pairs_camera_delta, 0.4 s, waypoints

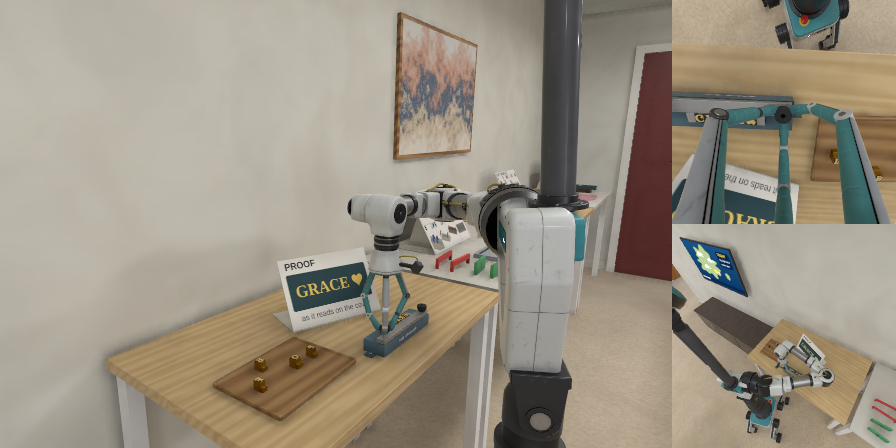R 118 255 1079, 0 98 21, -90 9 -42, 20, tips 0 -18 198, 14 8 198, -13 7 198. Base. Camera 544, 0 -98 -21

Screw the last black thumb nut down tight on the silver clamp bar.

position x=-2 y=+8 z=+2 rotation rx=+0.0 ry=-7.4 rz=-1.6 grip=-15 thumb thumb_x=+0 thumb_y=+8 thumb_z=-2 index index_x=-9 index_y=-7 index_z=-4 middle middle_x=+9 middle_y=-7 middle_z=-4 | base forward=+0 left=+0 turn_left=+0.0
